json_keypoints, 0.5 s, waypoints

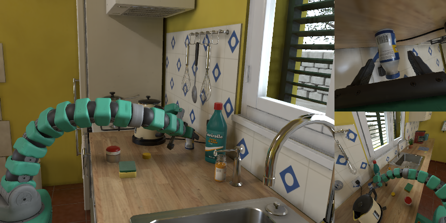R 785 114 69, 63 62 -47, -71 71 -1, 79. Camera 291 -1172 496, 28 94 -22, 96 -28 3
{"arm": {"points": [709.6, 39.4, 125.1, 820.0, 79.0, 69.4, 750.2, 149.1, 68.8]}}

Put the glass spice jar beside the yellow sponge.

{"arm": {"points": [631.7, -38.0, 207.0, 739.7, -53.0, 136.6, 706.9, 40.3, 135.8]}}
